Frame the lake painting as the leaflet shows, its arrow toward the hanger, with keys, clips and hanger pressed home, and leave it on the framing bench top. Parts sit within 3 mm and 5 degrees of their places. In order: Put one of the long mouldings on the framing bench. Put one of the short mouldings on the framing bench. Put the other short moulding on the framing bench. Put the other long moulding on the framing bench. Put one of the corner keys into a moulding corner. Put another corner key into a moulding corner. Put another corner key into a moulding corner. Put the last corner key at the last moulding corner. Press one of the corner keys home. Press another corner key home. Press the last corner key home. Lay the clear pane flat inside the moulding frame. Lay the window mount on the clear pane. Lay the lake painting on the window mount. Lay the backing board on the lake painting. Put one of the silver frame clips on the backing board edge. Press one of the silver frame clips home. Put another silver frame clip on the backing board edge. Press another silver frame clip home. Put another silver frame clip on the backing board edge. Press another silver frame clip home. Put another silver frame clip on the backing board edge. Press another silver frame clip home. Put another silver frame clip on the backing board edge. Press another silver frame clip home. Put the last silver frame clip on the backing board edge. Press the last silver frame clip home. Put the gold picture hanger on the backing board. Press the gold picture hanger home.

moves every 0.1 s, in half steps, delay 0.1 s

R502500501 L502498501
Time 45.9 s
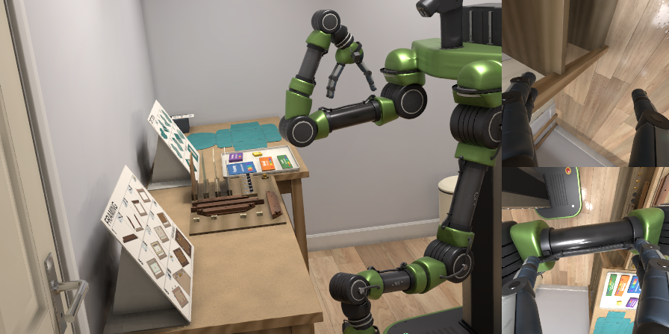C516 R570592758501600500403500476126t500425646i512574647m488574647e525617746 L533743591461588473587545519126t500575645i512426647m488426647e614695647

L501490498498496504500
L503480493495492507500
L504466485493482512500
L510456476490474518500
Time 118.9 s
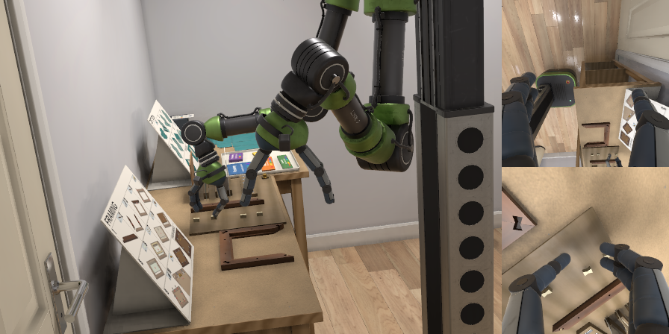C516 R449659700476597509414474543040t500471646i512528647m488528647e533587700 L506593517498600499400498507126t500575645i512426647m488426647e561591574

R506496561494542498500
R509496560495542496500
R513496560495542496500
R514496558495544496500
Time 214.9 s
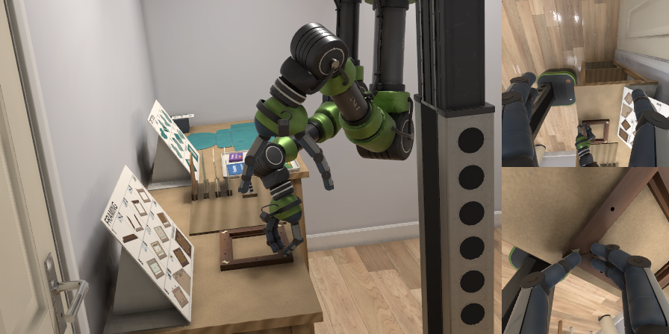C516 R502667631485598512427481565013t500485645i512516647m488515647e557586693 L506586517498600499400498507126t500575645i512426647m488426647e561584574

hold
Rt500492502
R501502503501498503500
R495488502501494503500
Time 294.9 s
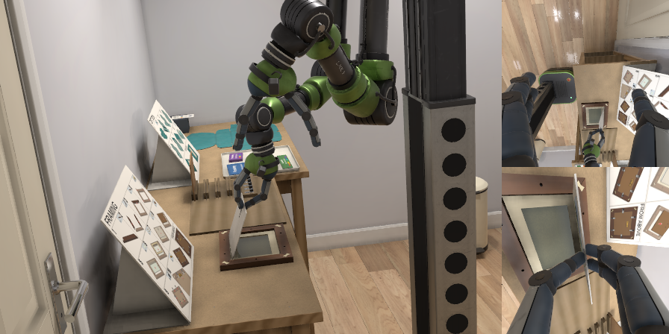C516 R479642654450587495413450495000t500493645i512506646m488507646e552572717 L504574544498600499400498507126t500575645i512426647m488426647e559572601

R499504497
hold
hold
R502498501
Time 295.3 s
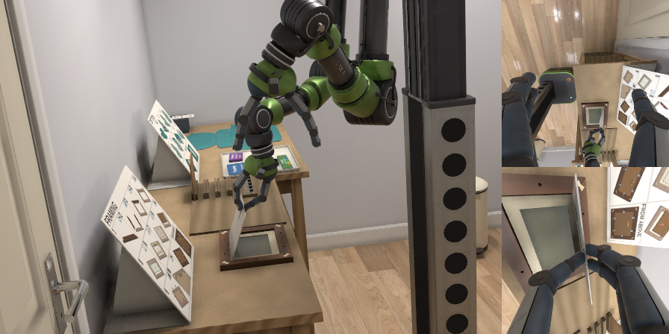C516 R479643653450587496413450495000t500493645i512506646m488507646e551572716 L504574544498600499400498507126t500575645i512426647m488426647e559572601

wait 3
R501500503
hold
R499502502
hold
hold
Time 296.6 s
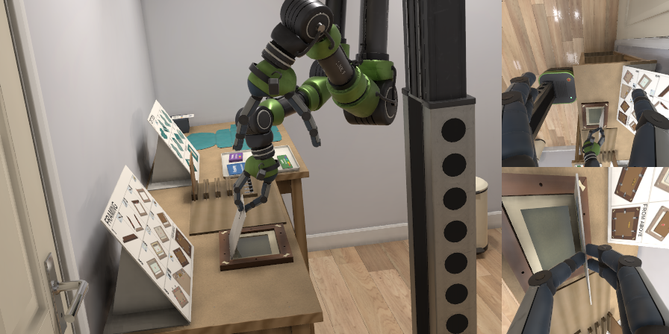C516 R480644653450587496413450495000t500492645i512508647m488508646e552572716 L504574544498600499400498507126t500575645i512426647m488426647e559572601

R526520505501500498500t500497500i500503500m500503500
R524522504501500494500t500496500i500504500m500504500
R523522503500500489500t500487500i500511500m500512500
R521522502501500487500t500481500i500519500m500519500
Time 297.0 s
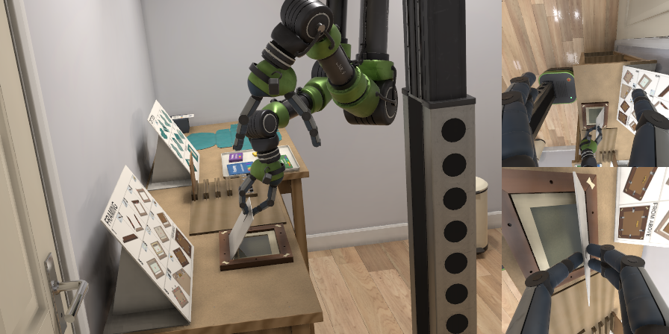C516 R484647654452588497412452495010t500486646i512513647m488513646e552573717 L504574544498600499400498507126t500575645i512426647m488426647e559572601

R518524503501500487500t500480500i500520500m500520500
R517526505502500486500
R517528505500500485500
R515528504500500485500i500503500
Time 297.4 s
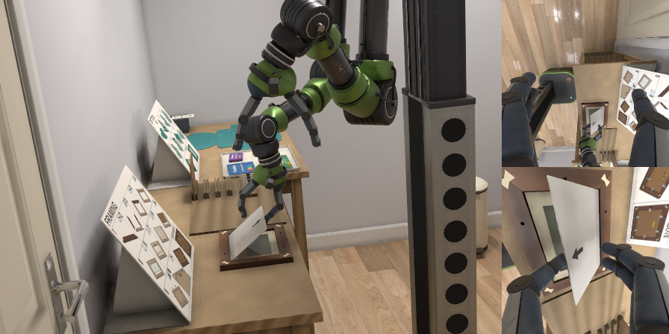C516 R487652654460591498409459495048t500467646i512532647m488532646e551572715 L504574544498600499400498507126t500575645i512426647m488426647e559572601

R514528502500500485500
R514528504500500485500
R514528504502500486500
R512528503502500486500
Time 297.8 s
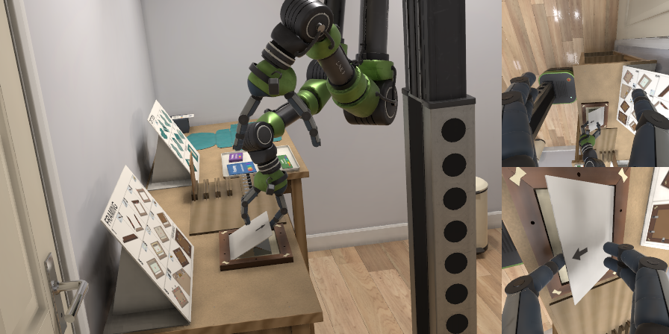C516 R489657654468595498406468495049t500466646i512532647m488533646e548571713 L504574544498600499400498507126t500575645i512426647m488426647e559572601

R510528502501500487500
R509530504499500487500
R507528503499500487500
R506524502500500489500
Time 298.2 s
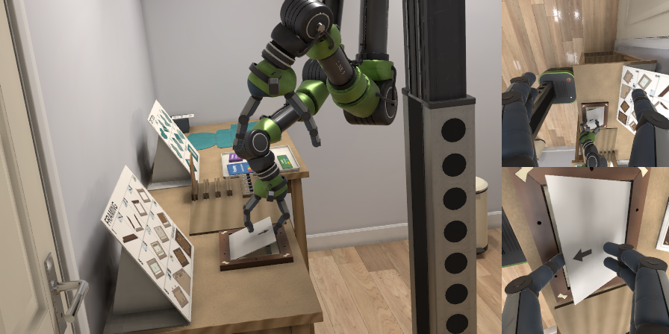C516 R490661654474596498404474495050t500466646i512532647m488533646e546571711 L504574544498600499400498507126t500575645i512426647m488426647e559572601

R506518502501500492500
R504512502501500494500
hold
hold
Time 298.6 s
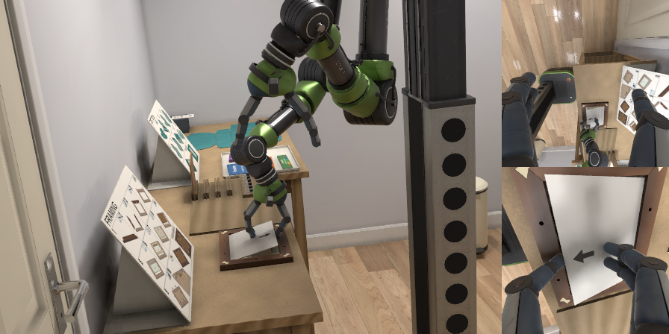C516 R491665654479598499402479494050t500466646i512532647m488533646e543570709 L504574544498600499400498507126t500575645i512426647m488426647e559572602

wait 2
R504500502
R506500502
R510500502
R510498502
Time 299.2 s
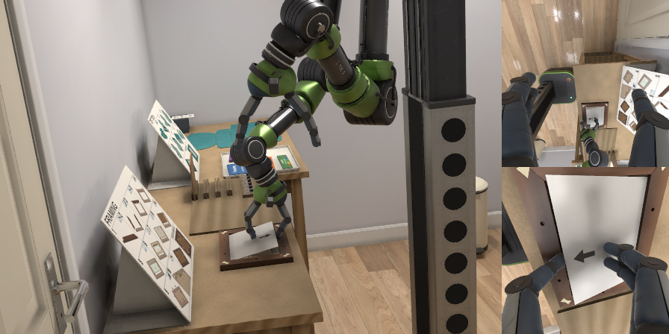C516 R492665654479598499402479494050t500466646i512532647m488533646e543569708 L504574544498600499400498507126t500575645i512426647m488426647e559572602

R510498502
R510498502
R512498503
R512498503
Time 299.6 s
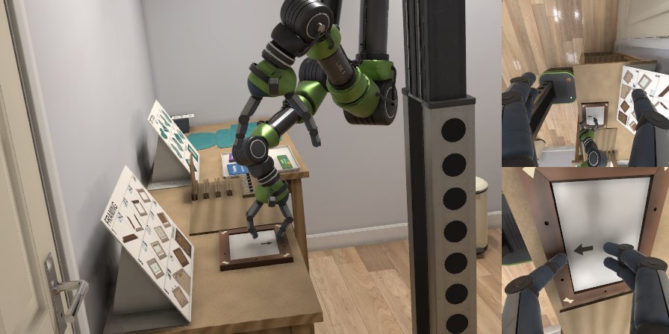C516 R493665654479598499402479494050t500466646i512532647m488533646e543570709 L504574544498600499400498507126t500575645i512426647m488426647e559572602

hold
hold
hold
hold
R492486518498500504500t500509500i500492500m500492500
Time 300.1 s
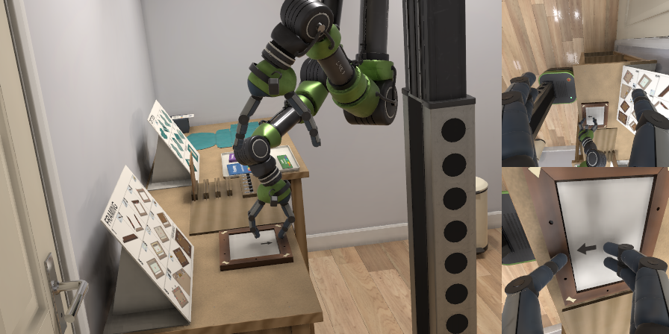C516 R494665654479598499402479494050t500466646i512532647m488533646e544570710 L504574544498600499400498507126t500575645i512426647m488426647e559572601

R482472538499500506500t500512500i500488500m500488500
R469456563500500511500t500512500i500488500m500488500
R457446579498500514500t500502500i500499500m500499500
R450442592498500514500t500505498i500496499m500497499
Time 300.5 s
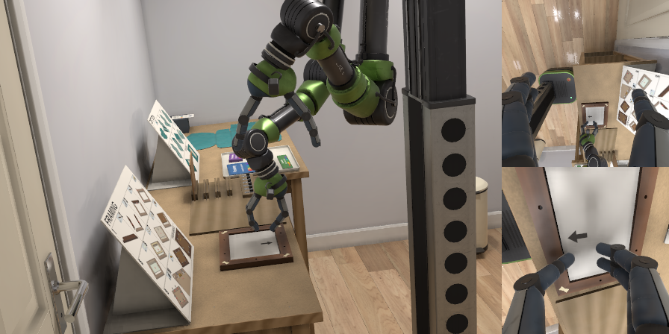C516 R490660660476597498403476494027t500478646i512522647m488522646e547571713 L504574544498600499400498507126t500575645i512426647m488426647e559572601

R445446598499500513500t500501500i500499500m500498500
R443456602500500511500t500505499i500496499m500496499
R442462605t500507498i500494499m500494499
R441466607502500505500t500502500i500497500m500498500
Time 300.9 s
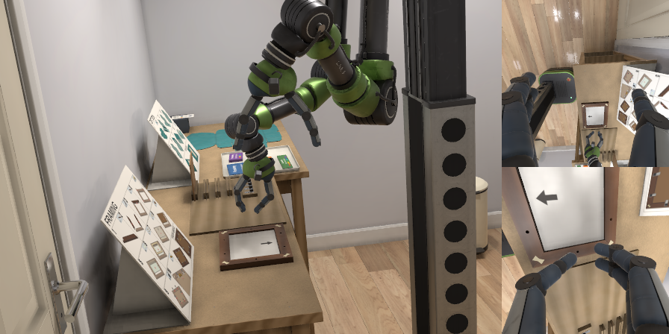C516 R480651678469595497405469495020t500482644i512519646m488519646e553573722 L504574544498600499400498507126t500575645i512426647m488426647e559572601

R440466609502500505500i500499500
R440468609t500503499i500497499m500497499
R440468609502500505500t500499500i500500501m500500501
R440468609t500503499i500497499m500497499
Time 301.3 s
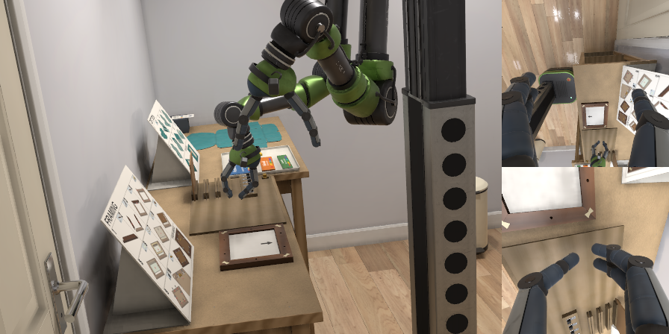C516 R470646696467594497406467494015t500484644i512516646m488517645e553573725 L504574544498600499400498507126t500575645i512426647m488426647e559572601

R440466609500500504500t500506498i500495499m500495499
R440466609500500504500t500499501i500499500m500500501
R441466607t500496502i500503501
R441466607m500503501
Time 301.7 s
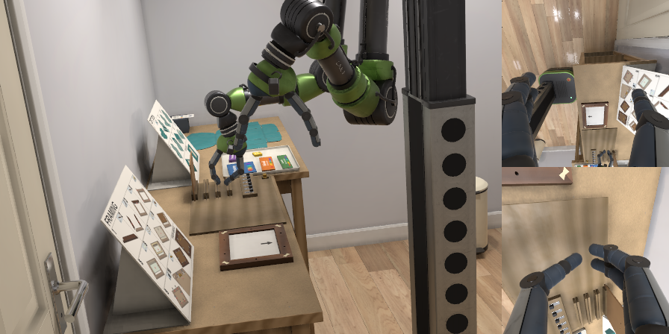C516 R461641712465594496406465494012t500486644i512514645m488515646e550573726 L504574544498600499400498507126t500575645i512426647m488426647e559572601

R441466607501502503500t500497501i500503501
R442468610
R445468612
R449470613503500499500
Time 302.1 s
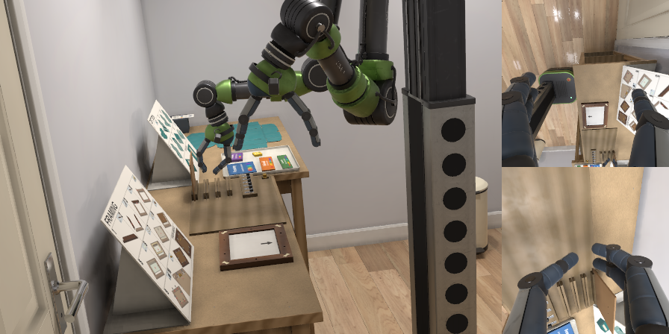C516 R451636729464593496407464495018t500482645i512517647m488517646e543572728 L504574544498600499400498507126t500575645i512426647m488426647e559572601

R453470615502500496500
R453470615502500494500
R453470615502500494500
R453470615502500494500
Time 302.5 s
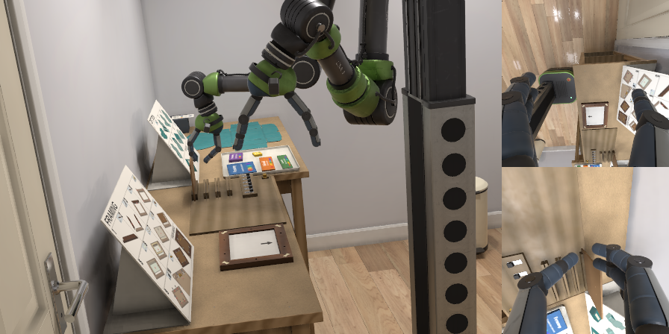C516 R442630750466594497406466494019t500482645i512517647m488517646e530568734 L504574545498600499400498507126t500575645i512426647m488426647e559572601

R453470615501500492500
R456470616502500486500
R461472612502500481500
R468476599502500479500
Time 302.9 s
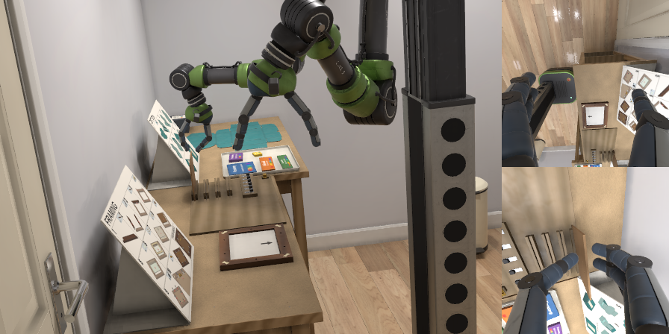C516 R436626767472596497404471494019t500482645i512517647m488517646e520563740 L504574545498600499400498507126t500575645i512426647m488426647e559572602

R473480582502502479500
R482486562503502484500
R488488543503500488500
R496492524501500492500
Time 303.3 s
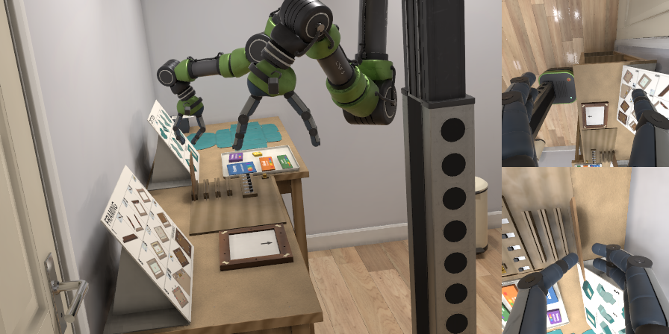C516 R431624780482598498402482494019t500482645i512517647m488517646e505551749 L504574545498600498400498507126t500575645i512426647m488426647e559572602

R500494511502500496500
hold
hold
hold
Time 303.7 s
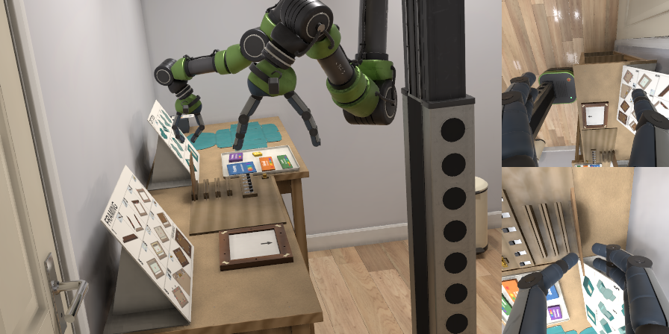C516 R431623782485599498401485494019t500482645i512517647m488517646e502548751 L504574545498600499400498507126t500575645i512426647m488426647e559572602

hold
hold
R505498498
hold
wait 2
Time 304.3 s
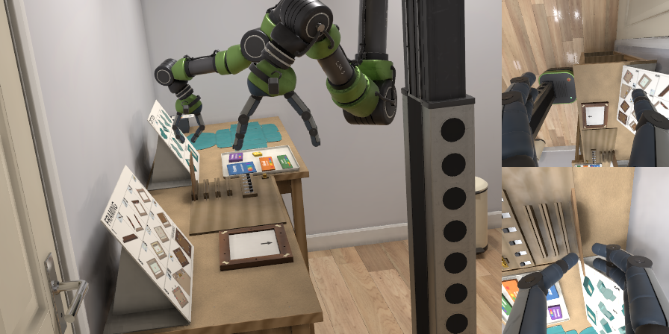C516 R431623782485599499401485494019t500482645i512517647m488517646e502548751 L504574545498600499400498507126t500575645i512426647m488426647e559572602

R503498499
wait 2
R503504499 L502504501
R503516499e496514500 L503516499e498518499
R503534499e496532500 L503536499e500536500
R502550501e496546500 L503552499e500550500
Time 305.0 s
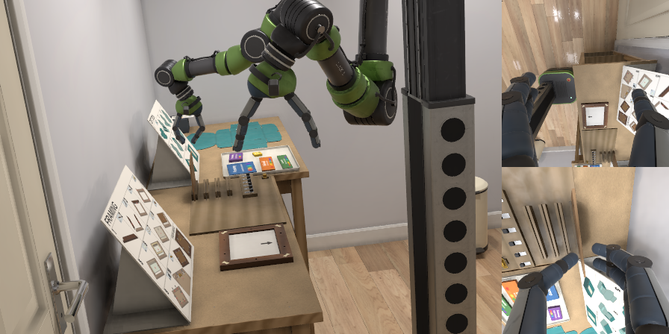C516 R431625782485599499401485494019t500482645i512517647m488517646e502548751 L504575545498600498400498507126t500575645i512426647m488426647e560572602

R502558501e495550502 L502558501e501554503
R502554501e496550500 L502554501e500554500
R502540501e498546499 L504540502e497548497
hold
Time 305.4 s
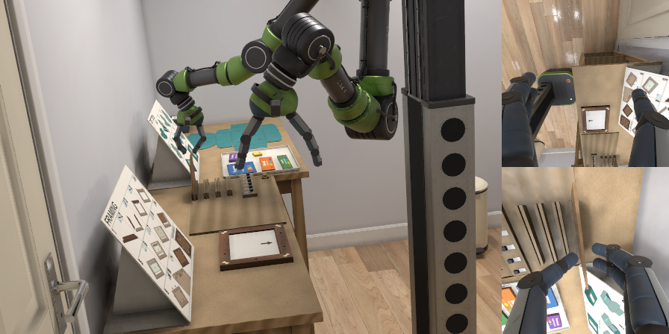C516 R431634782485599499401485494019t500482645i512517647m488517646e502556751 L504584545498600499400498507126t500575645i512426647m488426647e560581602

hold
L503500499
hold
hold
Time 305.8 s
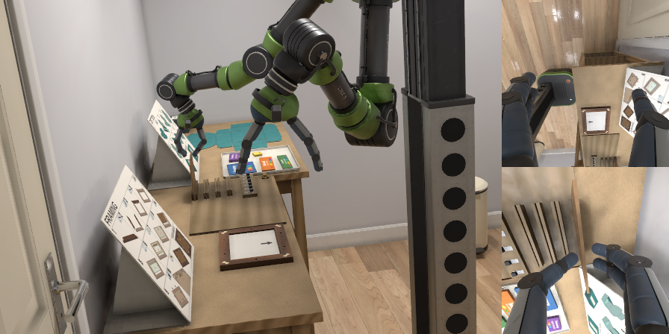C516 R431636782485599499401485494019t500482645i512517647m488517646e502561751 L504586545498600498400498507126t500575645i512426647m488426647e559584601

hold
R503502499
R503504499501500498500
R503510499500500496500
R503512499501500494500
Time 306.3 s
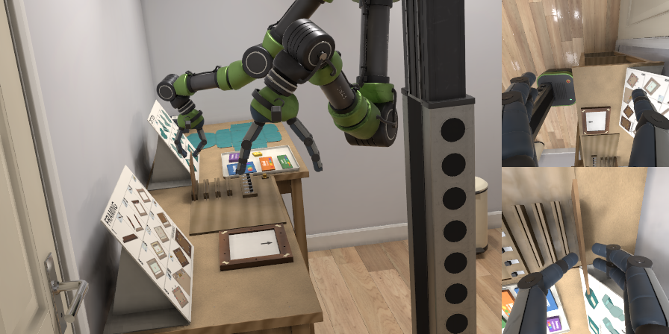C516 R431637782486599499401486494019t500482645i512517647m488517646e501560751 L504586545498600499400498507126t500575645i512426647m488426647e559584601

R503516499
R502516501501500494500
R502516501
R502512501500500496500
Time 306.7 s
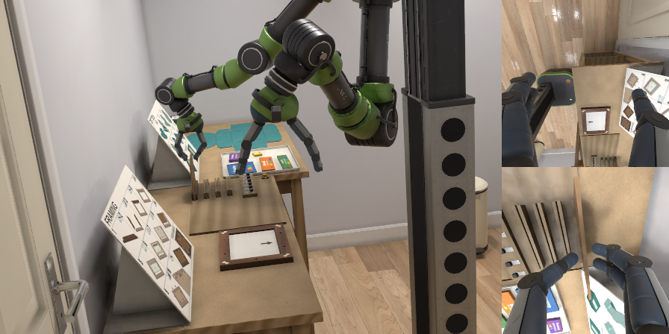C516 R431639782489599499401489494019t500482645i512517647m488517646e499557752 L504586545498600499400498507126t500575645i512426647m488426647e559584601

R504508500
R503506499501500498500
hold
hold
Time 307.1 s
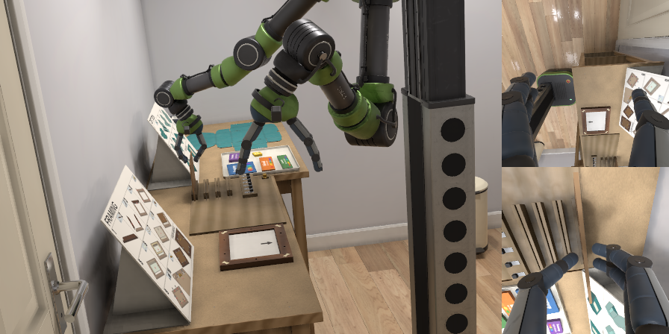C516 R431641782490600499401490494019t500482645i512517647m488517646e496554753 L504586545498600498400498507126t500575645i512426647m488426647e559584601

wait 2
Rt500504500i500495500m500496500
hold
Rt500505500i500495500m500496500
Rt500505500i500495500m500495500
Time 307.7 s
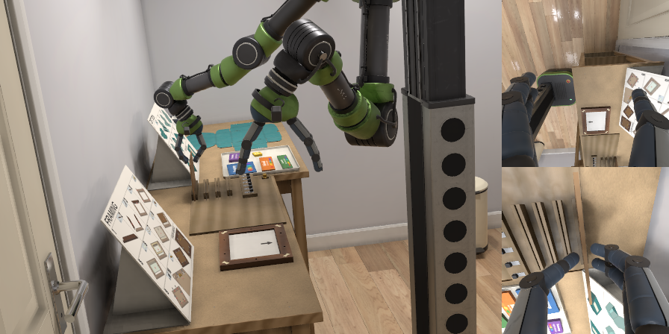C516 R431641782491600499401491494013t500484645i512514647m488515646e495553753 L504586545498600499400498507126t500575645i512426647m488426647e559584601

Rt500505500i500495500
Rt500505500i500495500m500495500
Rt500505500i500495500m500495500
Rt500499500i500499500m500495500
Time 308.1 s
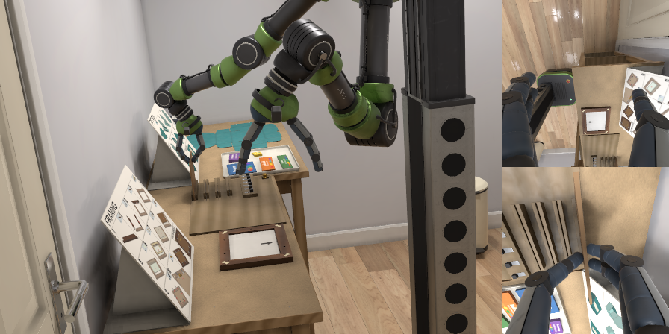C516 R431641782491600499401491494003t500490645i512509647m488510647e495553753 L504586545498600499400498507126t500575645i512426647m488426647e559584601

Rt500503498i500497498m500498499
Rt500509496i500493497m500495497
Rt500514494i500490496m500492496
Rt500514493i500489495m500491495
Rt500513494m500490496
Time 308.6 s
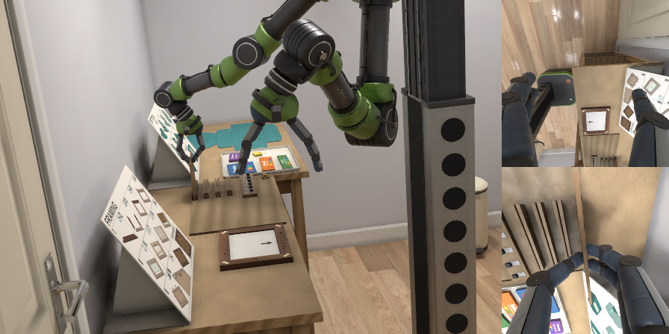C516 R431641782491600499401491494000t500491645i512508647m488508646e495553753 L504586545498600499400498507126t500575645i512426647m488426647e559584601

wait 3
R504490502501500503500
R504482502499500506500
R506476501500500511500
R506472501499500513500
